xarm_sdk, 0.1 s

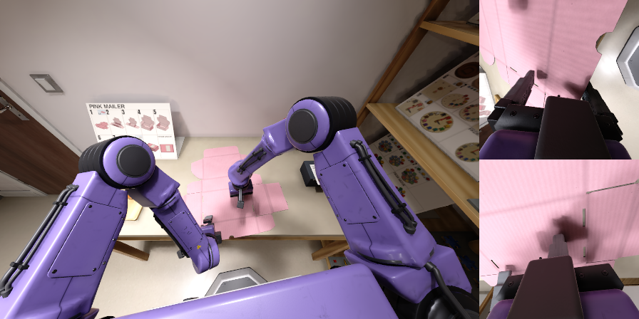R 453 -74 21, 0 0 -100, 0 -100 0, 0. L 346 70 -3, 57 0 -82, -82 0 -57, 94. Base. Camera 126 -13 697, 63 -11 -77, -17 -99 0
right.set_servo_cartesian([453.5, -74.2, 20.8, -179.9, 0.0, -0.1])
right.set_gripper_position(0)
left.set_servo_cartesian([346.2, 70.3, -2.8, -145.3, 0.0, -90.3])
left.set_gripper_position(850)
base.move(0.0, 0.0, 0.0)

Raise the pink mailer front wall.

right.set_servo_cartesian([453.4, -75.1, 17.6, -179.9, -0.1, 0.0])
left.set_servo_cartesian([345.9, 70.2, -2.6, -145.3, 0.0, -90.3])
